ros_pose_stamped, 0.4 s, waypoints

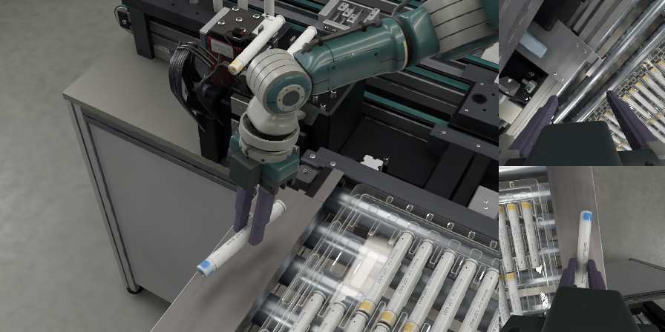R 418 -261 62, 21 12 -97, 53 -85 1, 18. L 313 273 167, 0 0 -100, 0 -100 0, 80. Camera 515 259 793, -13 -65 -75, -97 23 -3
right_pose: {position: {x: 0.4182, y: -0.2614, z: 0.0621}, orientation: {x: -0.954, y: -0.274, z: -0.117, w: 0.030}}
right_gripper: {position: 0.0179}
left_pose: {position: {x: 0.3126, y: 0.2732, z: 0.1668}, orientation: {x: 1.000, y: 0.000, z: 0.000, w: 0.000}}
left_gripper: {position: 0.0800}

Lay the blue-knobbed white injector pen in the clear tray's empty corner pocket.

right_pose: {position: {x: 0.3019, y: -0.2545, z: 0.0523}, orientation: {x: -0.927, y: -0.356, z: -0.110, w: 0.044}}
right_gripper: {position: 0.0160}
left_pose: {position: {x: 0.3126, y: 0.2733, z: 0.1667}, orientation: {x: 1.000, y: 0.000, z: 0.000, w: 0.000}}
